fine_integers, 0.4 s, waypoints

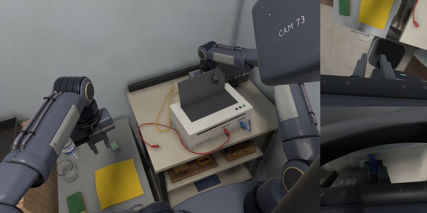R 640 -186 49, -5 -1 -100, -5 100 0, 15. L 332 299 267, -2 1 -100, 26 -97 -1, 27. Base. Camera -79 183 825, 67 -12 -74, -27 -96 -9
64002,-18631,4900,730,-30929,72,1469,33241,29904,26720,-31040,-4133,251,2669,0,0,0

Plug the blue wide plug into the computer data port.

64410,-18691,5025,713,-30987,69,580,33239,29888,26721,-31039,-4133,253,2669,4,0,0
